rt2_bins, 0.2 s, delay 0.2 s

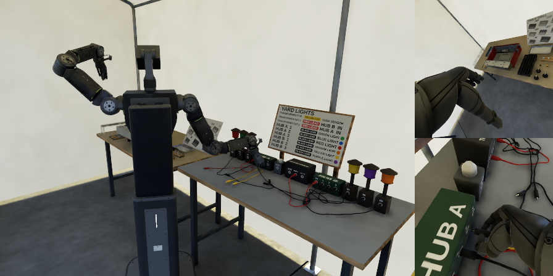R 229 -706 858, 51 -26 -82, -85 -31 -43, 3, tips 15 25 91, 15 46 93, 6 37 56, -8 35 49, -18 34 45. L 479 304 1435, 0 0 -100, -100 0 0, 81, tips 13 10 103, 18 -89 104, 3 -90 105, -11 -90 102, -24 -88 86. Base. Camera -1462 -54 1570, 95 -16 -28, -16 -99 0

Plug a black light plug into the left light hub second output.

0 128 128 128 128 128 128 255 128 128 128 128 128 128 128 128 128 128 128 128 128 128 128 128 128 128 128 128 128 0 128 128 128 128 128 128 128 128 128 128 128 128 128 128 128 128 128 128
